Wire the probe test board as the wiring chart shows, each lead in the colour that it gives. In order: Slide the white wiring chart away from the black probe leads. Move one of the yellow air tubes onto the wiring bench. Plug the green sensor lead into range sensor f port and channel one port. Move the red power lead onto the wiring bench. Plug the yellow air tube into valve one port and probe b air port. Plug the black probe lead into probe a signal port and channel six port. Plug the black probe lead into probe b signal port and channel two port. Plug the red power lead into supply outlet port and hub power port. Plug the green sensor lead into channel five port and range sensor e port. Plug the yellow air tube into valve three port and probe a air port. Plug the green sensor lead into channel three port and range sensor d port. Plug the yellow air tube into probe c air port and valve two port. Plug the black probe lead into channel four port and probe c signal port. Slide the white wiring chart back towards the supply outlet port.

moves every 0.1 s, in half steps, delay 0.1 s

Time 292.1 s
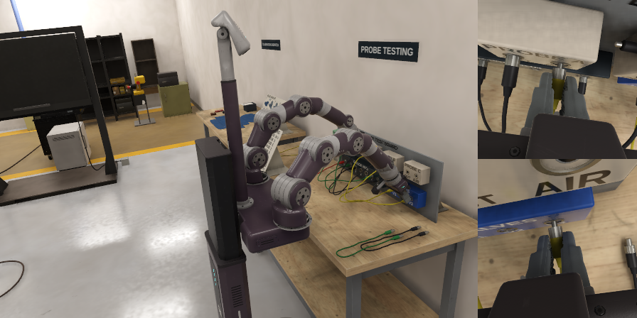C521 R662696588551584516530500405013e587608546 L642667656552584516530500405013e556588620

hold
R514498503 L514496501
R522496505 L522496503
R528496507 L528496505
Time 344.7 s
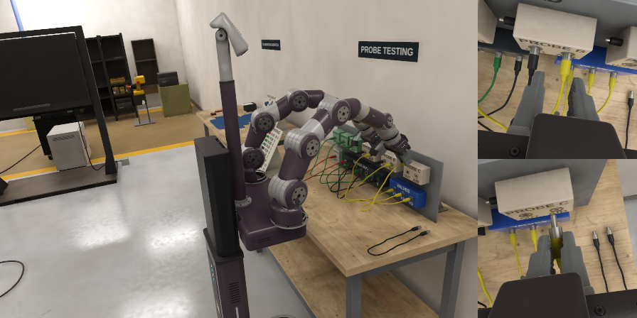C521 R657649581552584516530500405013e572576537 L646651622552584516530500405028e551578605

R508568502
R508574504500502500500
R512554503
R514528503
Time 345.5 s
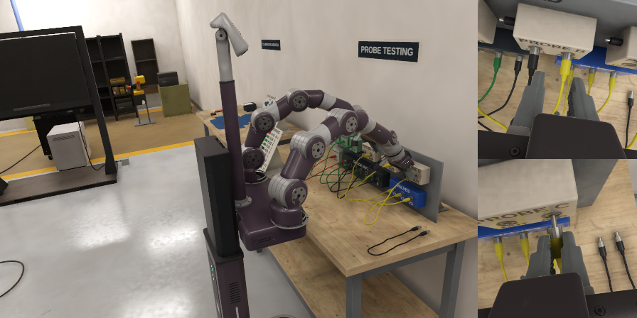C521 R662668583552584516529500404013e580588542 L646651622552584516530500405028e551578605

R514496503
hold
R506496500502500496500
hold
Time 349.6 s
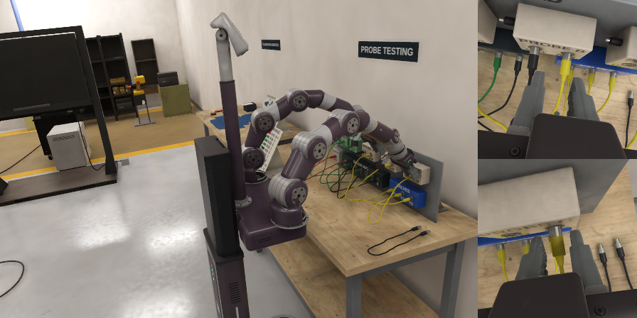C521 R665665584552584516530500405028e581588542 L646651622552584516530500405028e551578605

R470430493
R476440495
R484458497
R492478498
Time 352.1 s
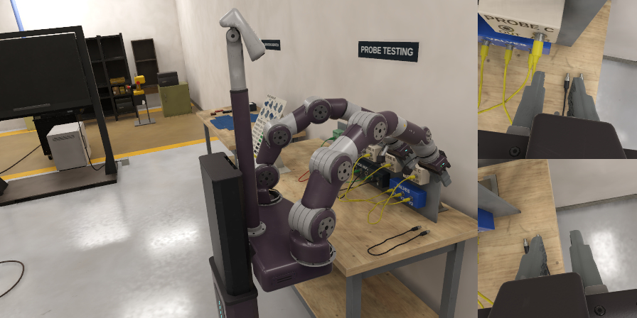C521 R669650534552584516530499405028e584578489 L656651574551584516531500405028e561578555

hold
hold
hold
hold
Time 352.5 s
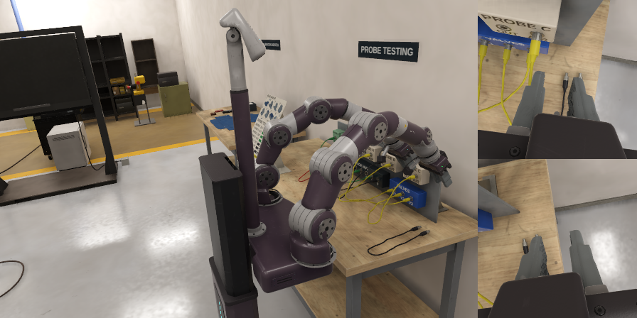C521 R669650533552584516530500405028e584578489 L656650573551584517531500405028e561578555

R492520502500498500500 L495498518504498492500
R486548509 L494500542505494486500
R483572517500496500500 L490500562507490480500
R479588521500494500500 L489502572509490476500
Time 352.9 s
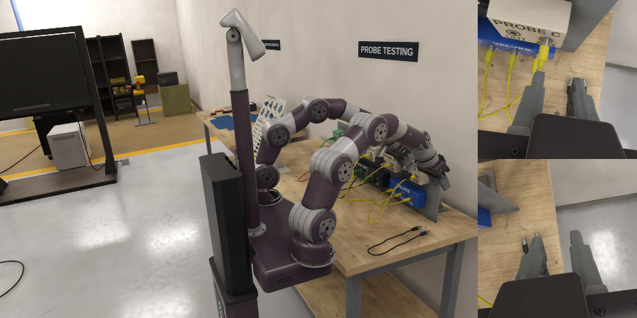C521 R668656534552584517531500405028e584580490 L656651577556581519533500406028e560577556

R477594521500492500500 L490502560507492478500
R477598521500492500500 L492500540505494486500
R477596523502494498500 L495498520504496492500
R479596527502496498500
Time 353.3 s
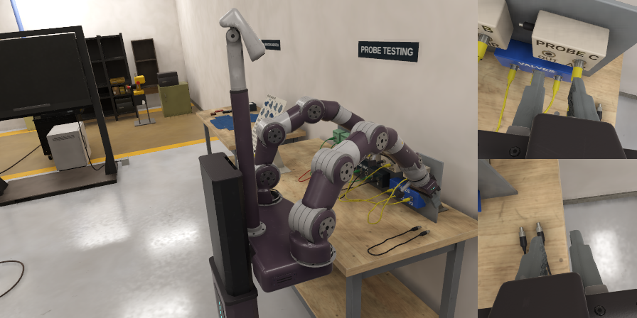C521 R663677539550584519536499407028e588589495 L654651590566571527538499408028e556578560

R481592533502496500500
R483584537502496500500
R487564531
R491540520500498498500
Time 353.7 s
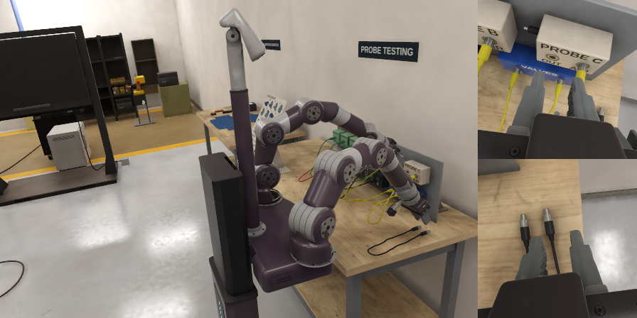C521 R660697546550584521539500408028e590604501 L654651591566569528539500408028e555579560

R494518508
hold
hold
hold
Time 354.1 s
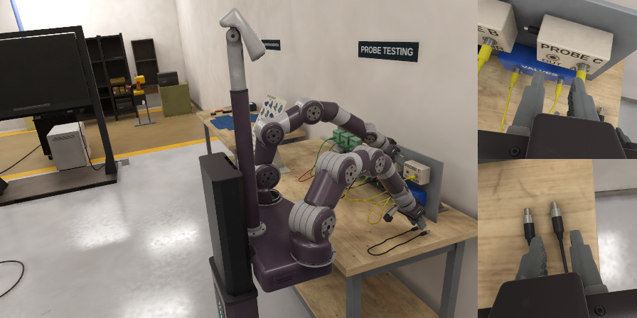C521 R658703549550584521539500408028e589610503 L654651591566569528539500408028e555579560

hold
R508510504
R518522507500498500500
R526530509
R526532509502498500500
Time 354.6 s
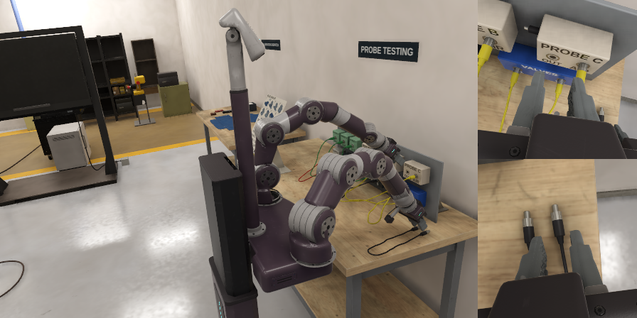C521 R661706550550584521540500408028e591612504 L654651591566569528539500408028e555579560

R520530507
R512522506
R506514502
R502510500
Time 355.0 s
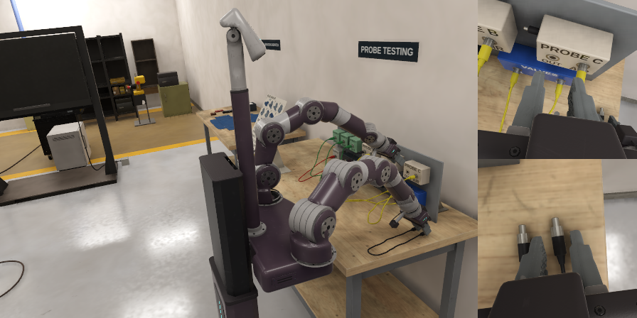C521 R665713552549584522541500409028e595620505 L654651591566569528539500408028e555579560

R498508498500500500500
R498506498
R498504498
R498502498
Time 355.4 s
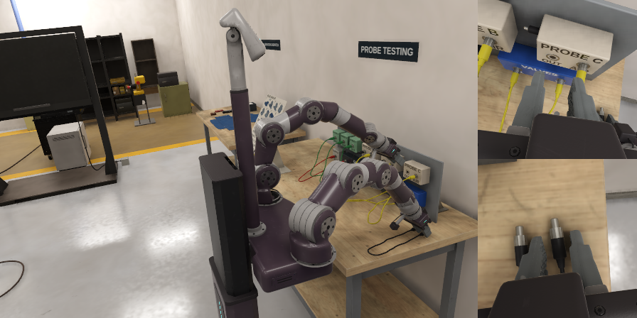C521 R666715552549584522541500409028e596622506 L654651591566569528539500408028e555579560

hold
R498502500
hold
R498502500500500500472
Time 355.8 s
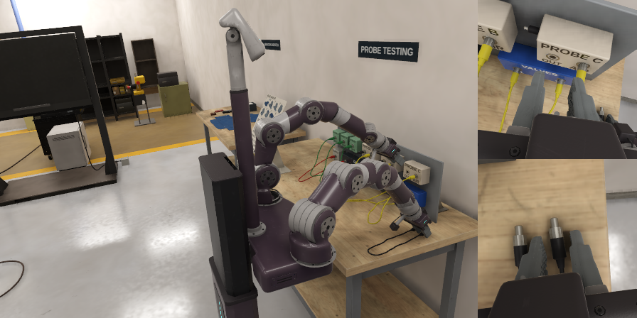C521 R666715552550584522541500409028e596623506 L654651591566569528539500408028e555579560

hold
hold
hold
R498490498
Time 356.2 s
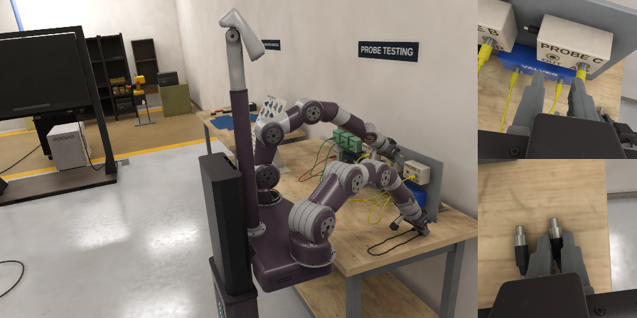C521 R666715552550584522541500409013e596623506 L654651591566569528539500408028e555579560

R498470498
R500448490500502500500 L498504488
R501434472500506500500 L497518472502496500500
R506438448500510500500 L500536452502494500500
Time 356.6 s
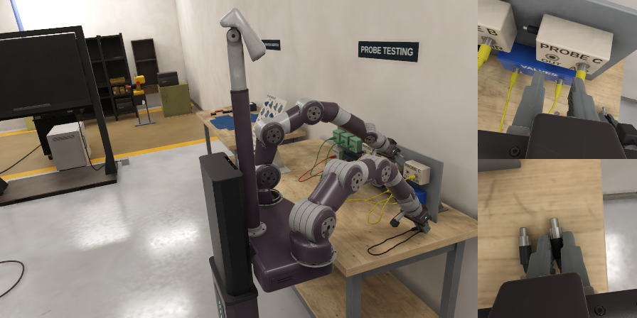C521 R666709552550584522540500408013e595617505 L654652591566570528539500408028e555580560

R511450422500514500500 L502550434500492500500
R513460407500518500500 L503560424500492500500
R514464403500520502500 L503564422500492500500
R514464403498520502500 L503564422500492500500
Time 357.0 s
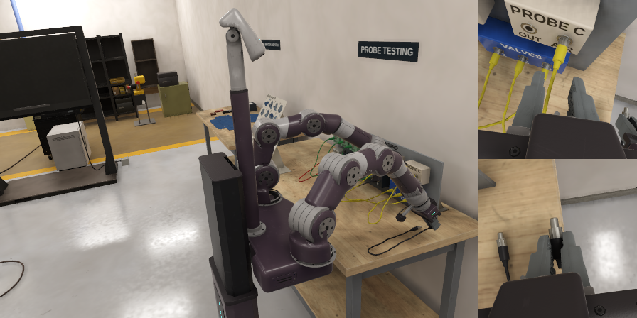C521 R668698537552584518531501405013e594606497 L654663578564570532544500410028e556590553

R512464403498520500500 L501566422500492500500
R512464405500520500500 L497568426500492498500
R511464410500518500500 L490572436500492498500
R509470424498516500500 L478578453500494500500
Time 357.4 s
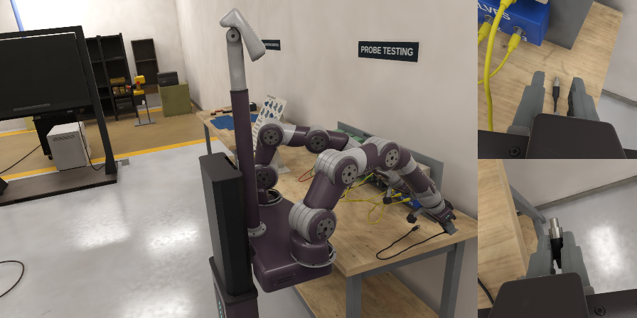C521 R671691516553584510517501402013e593597487 L655678561562570537551501414028e559604545

R508478444498512500500 L465582473
R503486468498508500500 L464570487e496534492
R500492488 L472550493498498498500e502520494
L482532497e502512496
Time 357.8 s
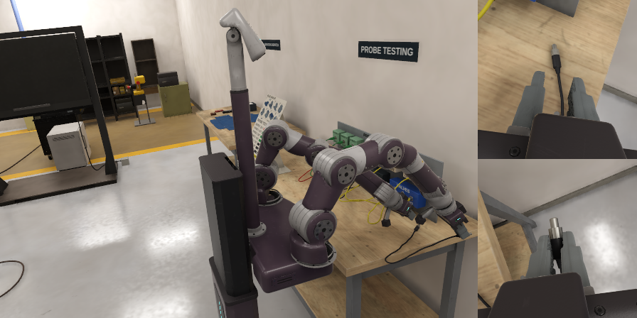C521 R673686504554584505509500400013e593593481 L649695554561569539553501415028e559614540

L490514498500500500500e502506498
hold
L498496500
hold
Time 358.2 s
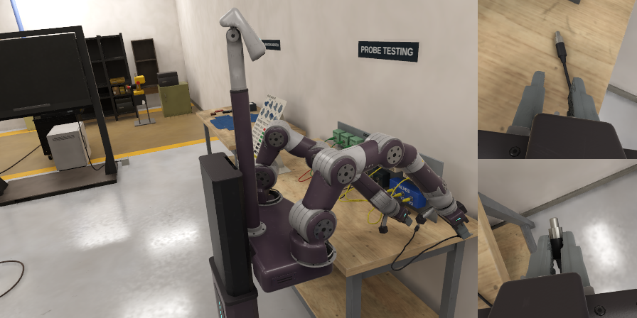C521 R673686503554584504508500400013e593593481 L647700553561569539554500416028e559615540

hold
hold
L500498502
hold
hold
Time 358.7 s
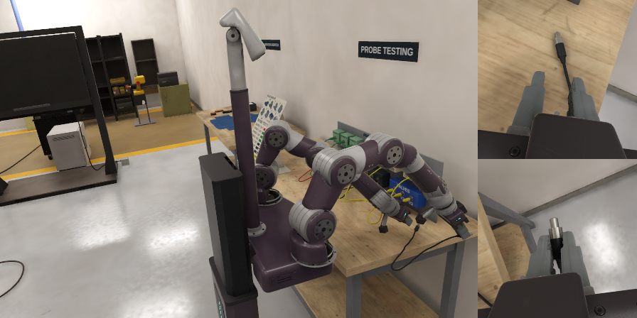C521 R673686503554584504508500400013e593593481 L647699553561569539554500416028e559615540

hold
L508504506500492500500
L521512513500486500500
L529516517500482500500
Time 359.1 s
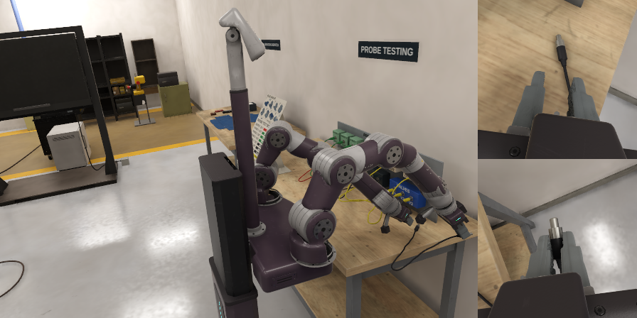C521 R673686503554584504508500400013e593593481 L649700554559569541557500418028e561616540

L533516519500478500500
L533518519500476500500
L533518519500476500500
L533520519500478498500
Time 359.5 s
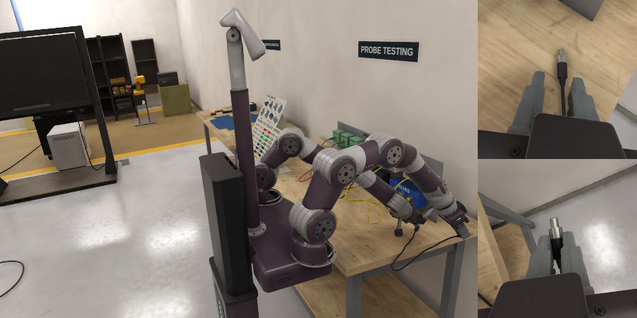C521 R673686503554584504508500400013e592593481 L657705558550570551570501429028e570624538

L533522519500480498500
L523526519500486498500e534542501
L513528516e524526503
L504520508
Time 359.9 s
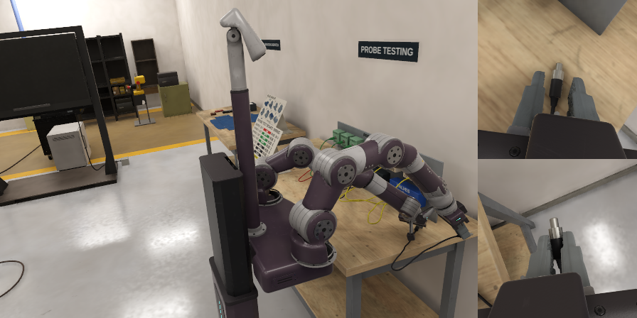C521 R673686503554584504508500400013e592593481 L663711562544570557579501439028e578634538

L500512504
L498508500
L498508500
L498504500
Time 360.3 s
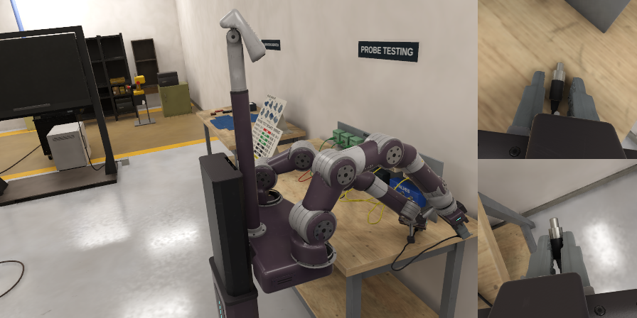C521 R673686503554584504508500400013e592593481 L664714563544569557579500438028e580637538

L498502500500500500500
hold
hold
L496498500500500500472
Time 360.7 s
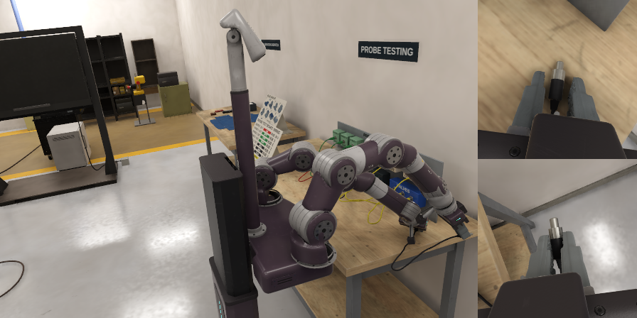C521 R673686503554584504508500400013e592593481 L664715563544569557579500438028e580638538

hold
hold
L498498502
L498494502
L498474500
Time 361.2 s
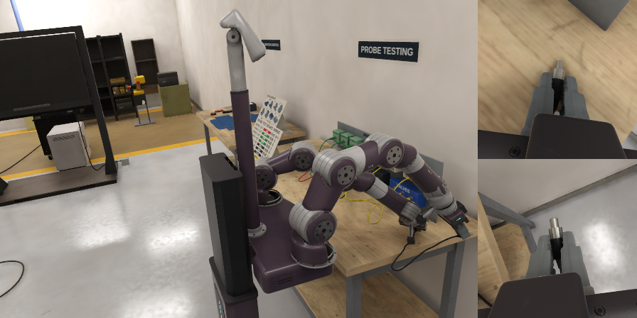C521 R673686503554584504508500400013e592593481 L664715563544570557579500438013e580638538

R498494502 L498450500
R504478504500496500500 L498430500500506500500
R510458506500492500500 L498414500500512500500
R518438509500490500500 L500402498500520500500
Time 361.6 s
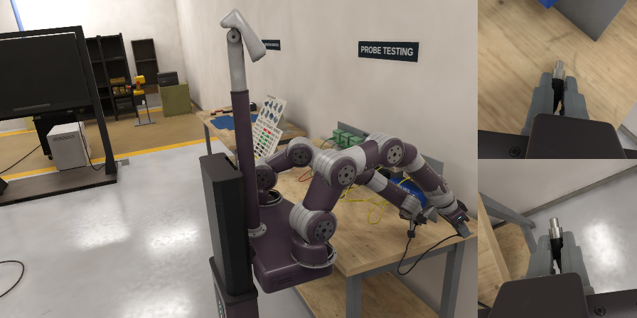C521 R674684504554584505509500400013e593592481 L664705563546569556577500437013e578629539

R525420513500488500500 L502396498500530502500
R523410515502486500500 L502394498500532502500
R519408515502486498500 L502394498500528500500
R511404518500486498500 L502390498500526500500
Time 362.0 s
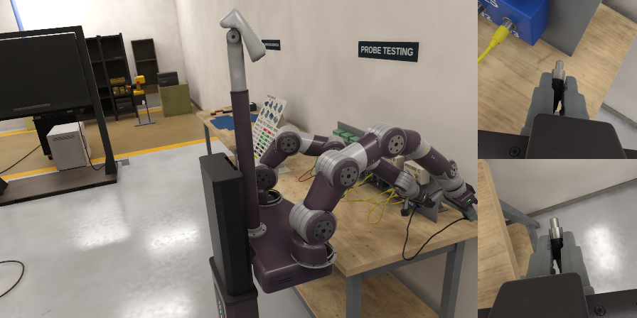C521 R679668506553584510518500402013e593584479 L665684562556569545563500422013e572610542

R503404520500488500500 L502392498500524502500
R499408520500490500500 L502392498500524500500
R495418518500492500500 L502394498500524500500
R495436514500494500500 L502396498500524500500
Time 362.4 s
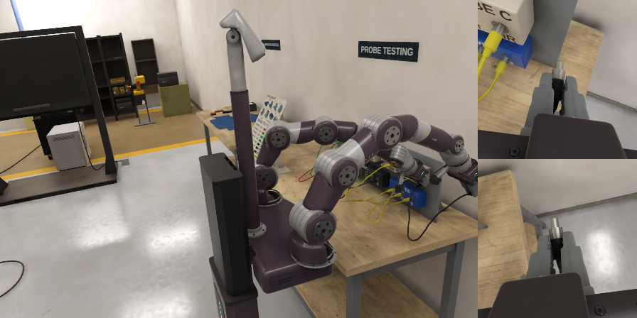C521 R681648510552584515527500404013e589577478 L666660561564569534547500412013e565592545

R496456510500496500500 L502402498500522500500
R498478506 L502426498500516502500
L502446498500512500500
L500472500
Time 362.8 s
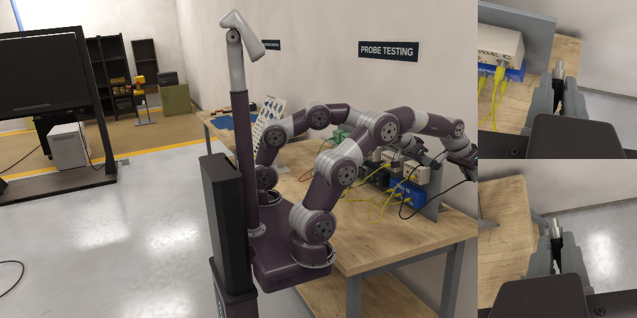C521 R680638512552584517530500405013e587575478 L666640561568570524532501405013e560580548

R498498498
L496498500500500500500
hold
hold
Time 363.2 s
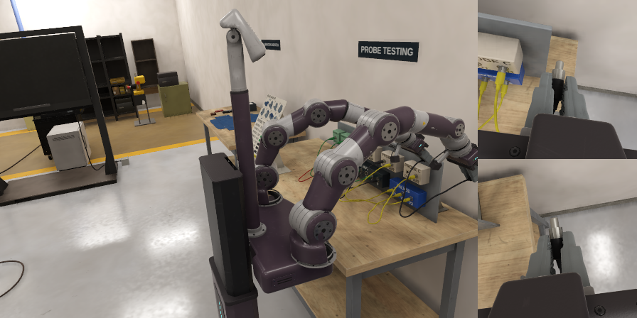C521 R680638512552584517530500405013e587575478 L667637561569569522530500405013e559579548

B500502500
B500507500
B500516500
B500525500
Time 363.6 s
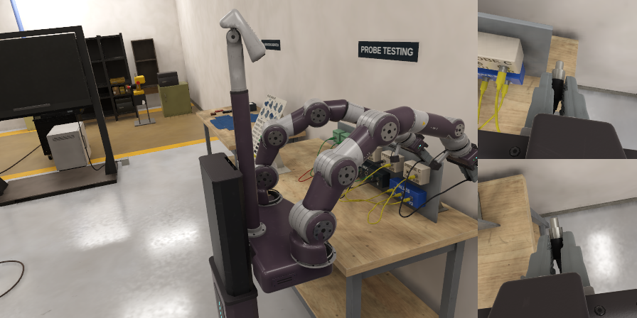C521 R680638513552584517530501405013e587575479 L666637561569569522530501405013e559579550

B500534500
B500542500
B500548499
B499554499
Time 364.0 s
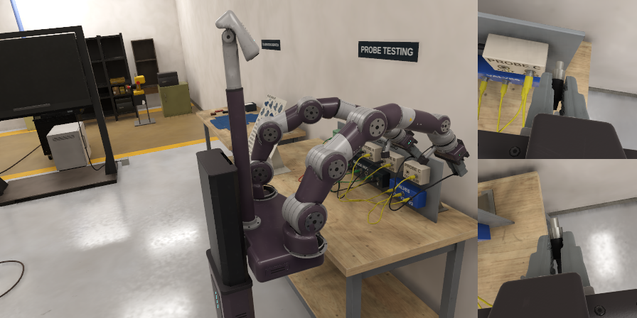C521 R676638527552584517530501405013e582575493 L662637575569569522530501405013e555578564

B499559500
B500564500
B500566500
L498498504 B499568500
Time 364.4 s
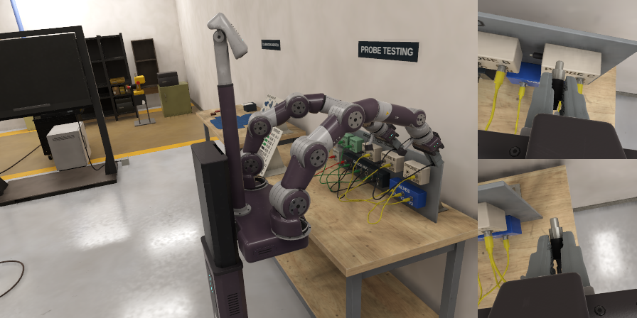C521 R668638551552584517530501405013e575575518 L654637599569569522530501405013e547579588

B499569500
B500568499
B500565499
B500562500
